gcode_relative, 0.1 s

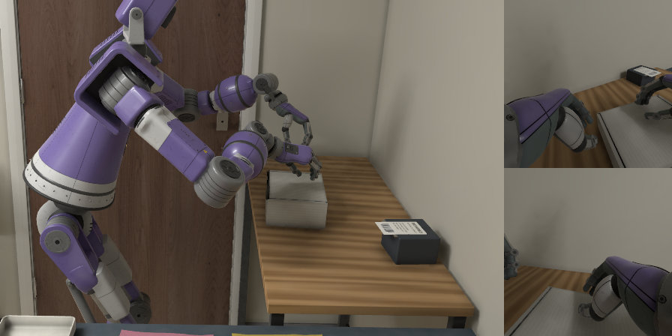R 558 -1 125, 39 42 -82, 91 -29 29, 23, tips 15 28 124, 21 66 125, 4 66 125, -12 66 121. L 562 160 155, -6 -42 -91, -99 15 0, 22, tips 15 -28 124, 21 -65 125, 4 -66 126, -12 -66 122. Base. Camera 111 -1710 748, 16 93 -33, 99 -15 6

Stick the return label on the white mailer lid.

T1 G91 G1 X-0.2 Y-1.2 Z0.4 A-0.2 B-0.5 C0.0 S27.4
T1 M100 (thumb) -0.2 -3.3 0.1
T1 M100 (index) 0.0 2.3 -0.2
T1 M100 (middle) 0.0 2.6 0.0
T1 M100 (ring) 0.2 3.9 0.0
T2 G91 G1 X0.0 Y0.0 Z0.0 A0.0 B0.0 C0.0 S21.8
